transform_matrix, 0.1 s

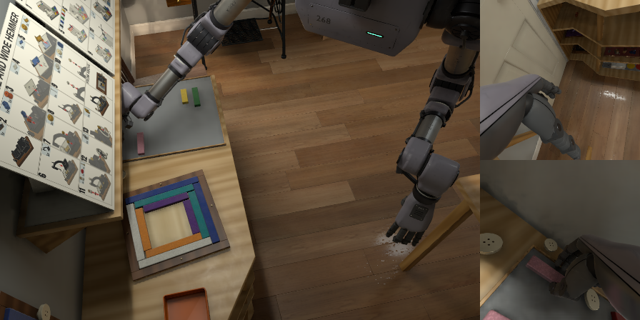R 361 -677 833, 0 0 -100, 65 -76 0, 32, tips 15 23 124, 23 71 126, 5 70 125, -11 40 66, -27 38 59. L 224 300 916, -38 0 -92, -92 -1 38, 96, tips 15 12 123, 26 -105 124, 5 -106 125, -16 -106 122, -40 -102 103. Base. Camera 835 141 1881, -49 -29 -82, -48 87 -3
right matrix: 0.759 0.652 -0.003 0.361 0.652 -0.759 0.001 -0.677 -0.002 -0.002 -1.000 0.833; gripper: 0.032; thumb: 0.015 0.023 0.124; index: 0.023 0.071 0.126; middle: 0.005 0.070 0.125; ring: -0.011 0.040 0.066; little: -0.027 0.038 0.059
left matrix: 0.010 -0.923 -0.384 0.224 -1.000 -0.010 -0.002 0.300 -0.002 0.384 -0.923 0.916; gripper: 0.096; thumb: 0.015 0.012 0.123; index: 0.026 -0.105 0.124; middle: 0.005 -0.106 0.125; ring: -0.016 -0.106 0.122; little: -0.040 -0.102 0.103
base: 0.000 0.000 0.000

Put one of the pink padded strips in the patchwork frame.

right matrix: 0.759 0.651 -0.003 0.360 0.651 -0.759 -0.003 -0.678 -0.005 0.000 -1.000 0.825
left matrix: 0.011 -0.923 -0.385 0.224 -1.000 -0.010 -0.003 0.299 -0.001 0.385 -0.923 0.915
